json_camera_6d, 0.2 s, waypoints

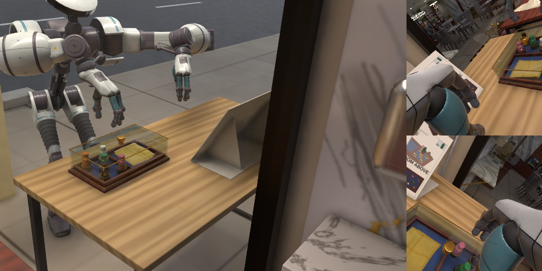R -331 -63 1469, -5 91 41, 79 28 -54, 74, tips 21 11 153, 30 105 155, 6 105 155. L -95 -169 1773, -4 95 31, -27 -31 91, 33, tips 22 -31 153, 30 -84 154, 5 -84 155. Camera 803, 7 -90 -43
{"right": {"position": [-0.331, -0.063, 1.469], "rotation": [0.606, -0.297, 0.738, 0.794, 0.282, -0.538], "gripper": 0.074, "thumb": [0.021, 0.011, 0.153], "index": [0.030, 0.105, 0.155], "middle": [0.006, 0.105, 0.155]}, "left": {"position": [-0.095, -0.169, 1.773], "rotation": [-0.963, 0.045, -0.264, -0.265, -0.312, 0.912], "gripper": 0.033, "thumb": [0.022, -0.031, 0.153], "index": [0.030, -0.084, 0.154], "middle": [0.005, -0.084, 0.155]}}

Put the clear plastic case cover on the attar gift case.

{"right": {"position": [-0.426, -0.076, 1.425], "rotation": [0.625, -0.295, 0.723, 0.780, 0.258, -0.570], "gripper": 0.074, "thumb": [0.021, 0.010, 0.153], "index": [0.030, 0.105, 0.155], "middle": [0.006, 0.105, 0.155]}, "left": {"position": [-0.095, -0.169, 1.773], "rotation": [-0.963, 0.046, -0.264, -0.265, -0.313, 0.912], "gripper": 0.032, "thumb": [0.022, -0.031, 0.153], "index": [0.030, -0.084, 0.154], "middle": [0.006, -0.085, 0.155]}}
